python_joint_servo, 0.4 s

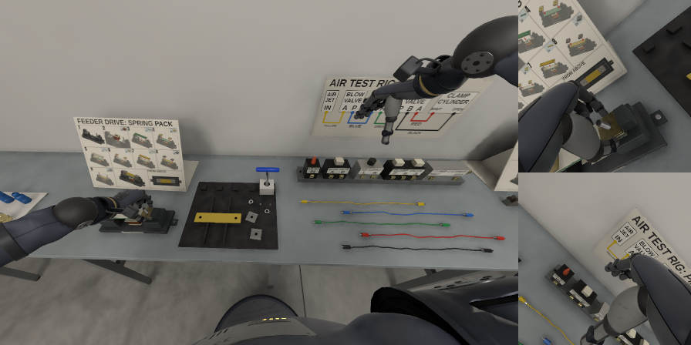R joints 2 111 11 117 95 -60 34, 467 -380 357, 0 0 -100, 100 0 0, 96, tips 15 -12 123, 21 106 124, 4 106 125, -13 107 122, -28 104 102. L joints 67 77 -91 116 45 -40 48, 492 319 78, 3 -2 -100, -98 20 -3, 21, tips 14 -21 124, 15 -70 125, 7 -45 63, -10 -43 56, -22 -42 51. Torso joints 768. Base. Camera 127 -14 621, 65 -12 -75, -18 -98 0
right.servo_j([0.043, 1.941, 0.190, 2.049, 1.659, -1.045, 0.601])
right.gripper.move(0.096)
right.move_thumb(0.015, -0.012, 0.123)
right.move_index(0.021, 0.106, 0.124)
right.move_middle(0.004, 0.106, 0.125)
right.move_ring(-0.013, 0.107, 0.122)
right.move_little(-0.028, 0.104, 0.102)
left.servo_j([1.161, 1.336, -1.586, 2.030, 0.784, -0.702, 0.841])
left.gripper.move(0.021)
left.move_thumb(0.014, -0.021, 0.124)
left.move_index(0.015, -0.070, 0.125)
left.move_middle(0.007, -0.045, 0.063)
left.move_ring(-0.010, -0.043, 0.056)
left.move_little(-0.022, -0.042, 0.051)
torso.move(0.768)
base.move(0.000, 0.000, 0.000)

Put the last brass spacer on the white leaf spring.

left.servo_j([1.161, 1.338, -1.585, 2.031, 0.783, -0.702, 0.842])
left.gripper.move(0.031)
left.move_thumb(0.014, -0.014, 0.124)
left.move_index(0.015, -0.079, 0.125)
left.move_middle(0.007, -0.044, 0.068)
left.move_ring(-0.010, -0.041, 0.060)
left.move_little(-0.021, -0.040, 0.053)
